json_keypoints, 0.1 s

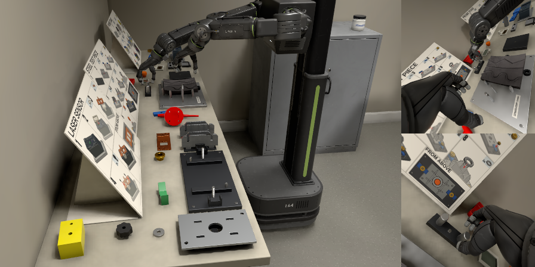R 709 49 47, 0 1 -100, 100 0 0, 33, tips 13 17 104, 18 63 105, 3 62 105, -10 63 102, -23 65 92. L 541 277 170, -5 -7 -100, -84 55 0, 57, tips 13 -4 104, 18 -74 106, 3 -74 105, -10 -75 102, -23 -75 92. Base. Camera 672 1728 644, -11 -88 -47, -99 13 0
{"right": {"points": [708.6, 47.9, 166.8, 682.1, 48.5, 46.8, 735.1, 48.5, 46.8], "thumb": [12.8, 16.9, 104.5], "index": [17.7, 62.6, 105.3], "middle": [3.2, 62.5, 104.9], "ring": [-10.2, 62.8, 102.2], "little": [-23.4, 64.8, 92.0]}, "left": {"points": [546.9, 286.0, 289.9, 509.0, 298.3, 170.3, 573.5, 256.0, 170.4], "thumb": [12.8, -4.4, 104.5], "index": [18.1, -73.9, 105.9], "middle": [3.4, -74.5, 105.0], "ring": [-10.3, -74.8, 102.0], "little": [-23.1, -75.4, 91.6]}, "base": [0.0, 0.0, 0.000]}

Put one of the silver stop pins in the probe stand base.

{"right": {"points": [707.5, 47.2, 161.6, 681.5, 47.6, 41.5, 734.3, 47.7, 41.7], "thumb": [12.9, 16.6, 104.5], "index": [17.8, 62.8, 105.3], "middle": [3.2, 62.4, 104.9], "ring": [-10.2, 62.6, 102.2], "little": [-23.3, 64.6, 92.0]}, "left": {"points": [546.8, 291.0, 291.4, 509.1, 304.5, 171.8, 572.7, 260.0, 171.9], "thumb": [13.0, -4.1, 104.5], "index": [17.3, -73.2, 105.2], "middle": [3.4, -74.6, 105.1], "ring": [-10.3, -74.5, 102.0], "little": [-23.2, -76.8, 91.7]}}
